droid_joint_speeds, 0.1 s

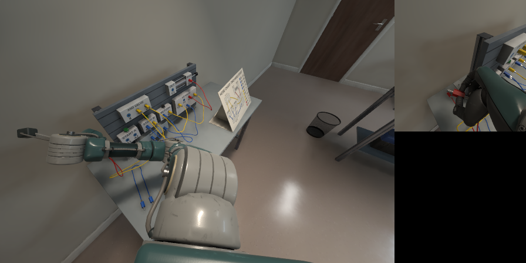R joints 21 38 -10 120 -1 -111 106, 531 -351 1010, 54 1 -84, 1 -100 0, 2, tips 17 34 106, 18 57 107, 6 45 63, -10 43 56, -22 42 51. Torso joints 731. Base. Head -85 48. Camera 60 -83 1451, 6 -67 -74, -100 -9 0

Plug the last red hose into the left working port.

[0.20, 0.83, 0.02, 0.52, 1.04, -0.29, 0.39, 1.00, 0.000, 0.000, 0.000, 0.000, 0.000, 0.000, 0.000, 0.000, 0.000, 0.000, 0.000, 0.000, 0.000, 0.000, 0.000, -0.009, 0.000, 0.000, 0.00, 0.00, 0.00]
